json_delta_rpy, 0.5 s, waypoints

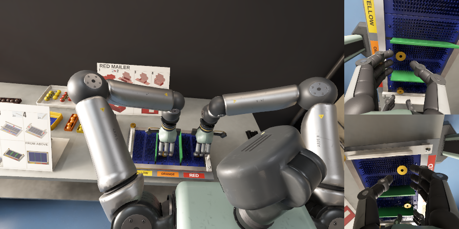R 463 -10 82, 1 -1 -100, -100 2 -1, 39, tips 0 -29 145, 23 27 146, 0 28 147, -23 27 147. L 457 154 82, -1 0 -100, 100 -1 -1, 38, tips 0 28 145, 23 -27 146, 0 -27 147, -23 -27 146. Base. Camera -83 214 806, 73 -9 -68, -2 -99 11

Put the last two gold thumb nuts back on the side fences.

{"right": {"position": {"x": -1.3, "y": -1.2, "z": -22.2}, "rotation": {"roll": 0.0, "pitch": 0.0, "yaw": -0.1}, "grip": 0.24, "thumb": {"thumb_x": 0.0, "thumb_y": 2.0, "thumb_z": -0.1}, "index": {"index_x": 0.0, "index_y": 0.5, "index_z": 0.0}, "middle": {"middle_x": 0.0, "middle_y": -2.2, "middle_z": 0.0}, "ring": {"ring_x": 0.0, "ring_y": -2.1, "ring_z": 0.0}}, "left": {"position": {"x": -2.3, "y": -0.7, "z": -22.1}, "grip": 0.24, "thumb": {"thumb_x": 0.0, "thumb_y": -1.5, "thumb_z": 0.0}, "index": {"index_x": 0.0, "index_y": -0.5, "index_z": 0.0}, "middle": {"middle_x": 0.0, "middle_y": 2.2, "middle_z": 0.0}, "ring": {"ring_x": 0.0, "ring_y": 0.4, "ring_z": 1.0}}, "base": {"forward": 0.1, "left": 0.0, "turn_left": 0.0}}
